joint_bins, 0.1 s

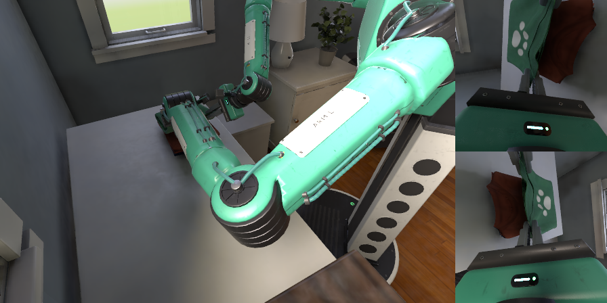R joints 95 -8 -126 100 42 -81 66, 556 98 119, 76 -6 -65, 55 -47 69, 6. L joints 53 52 -69 103 67 -42 -85, 643 188 117, 46 -52 -72, -56 47 -69, 7. Torso joints 658. Base. Camera 237 789 628, 26 -70 -67, -94 -34 0

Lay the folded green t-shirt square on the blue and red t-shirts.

123 126 128 126 124 120 127 12 126 130 126 129 126 137 128 15 129 128 128 128
